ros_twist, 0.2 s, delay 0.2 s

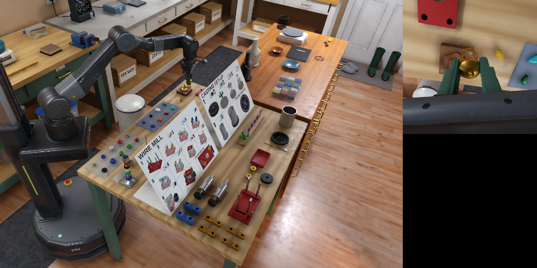R 748 243 113, 0 0 -100, -44 -90 0, 27. Base. Camera 469 -1245 1064, 18 72 -67, 98 -20 5

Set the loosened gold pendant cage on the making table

twist: {linear: {x: 0.013, y: -0.042, z: -0.115}, angular: {x: -0.01, y: -0.01, z: -0.44}}
gripper: {position: 0.000}
cmd_vel: {linear: {x: 0.000, y: 0.000}, angular: {z: 0.00}}
